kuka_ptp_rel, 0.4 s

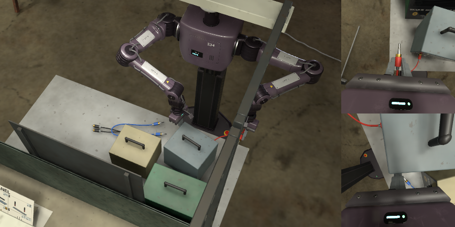R joints 99 20 -117 109 -57 -1 103, 397 -26 185, 2 14 -99, 96 -27 -1, 0. L joints 98 86 -99 133 -73 -13 129, 407 300 282, 34 -3 -94, -9 -100 0, 17. Torso joints 872. Base. Camera 1444 324 2046, -50 -19 -85, -37 93 0

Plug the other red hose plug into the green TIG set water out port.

R: PTP_REL {A1 -0.90, A2 -1.52, A3 1.25, A4 0.56, A5 -0.87, A6 -1.74, A7 5.25}
R: GRIP(0.1)
L: PTP_REL {A1 0.02, A2 -0.40, A3 0.02, A4 -0.01, A5 -0.14, A6 -0.07, A7 0.39}
L: GRIP(0.4)
SET_base({forward -0.1, left 0.1, turn_left 0.05})
